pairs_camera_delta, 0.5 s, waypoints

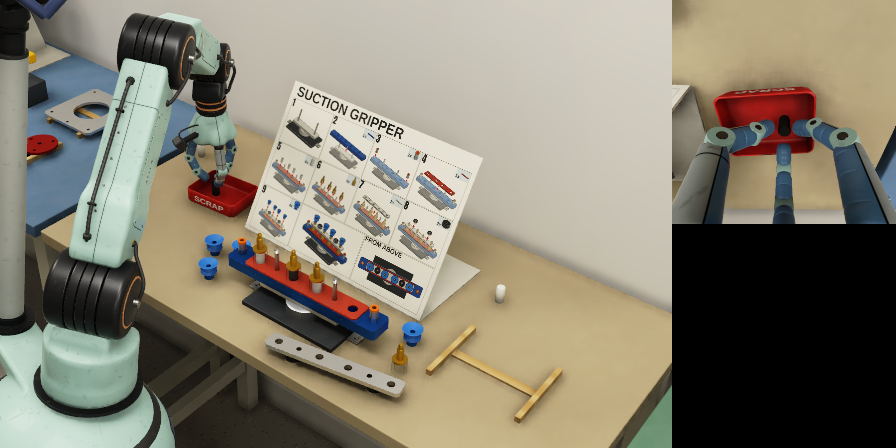R -243 -97 1978, -2 82 57, -38 -53 75, 25, tips 0 -21 146, 17 10 146, -18 10 146. Base. Camera 1966, 2 -82 -58

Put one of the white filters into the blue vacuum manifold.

position x=+21 y=-9 z=-94 rotation rx=-0.1 ry=+0.0 rz=+0.0 grip=+2 thumb thumb_x=+0 thumb_y=-1 thumb_z=+0 index index_x=+1 index_y=+0 index_z=+0 middle middle_x=-1 middle_y=+0 middle_z=+0 | base forward=+0 left=+0 turn_left=+0.0
